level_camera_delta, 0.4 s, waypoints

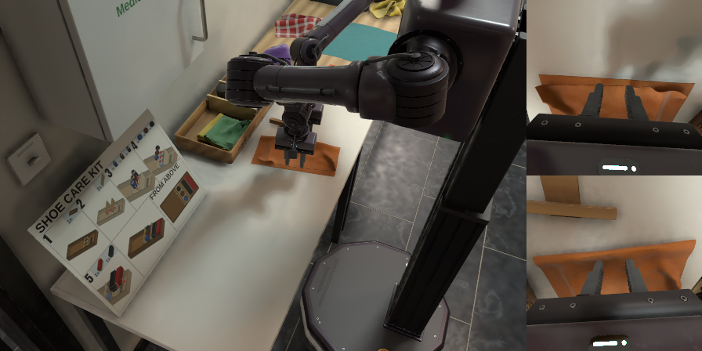R 118 988 1050, -4 99 -15, 97 0 -24, 33. L 95 989 951, 3 99 12, -97 0 24, 33. Base. Camera 1781, 0 74 67, 100 0 0

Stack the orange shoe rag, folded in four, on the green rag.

R500513500 L499512499 B500500500
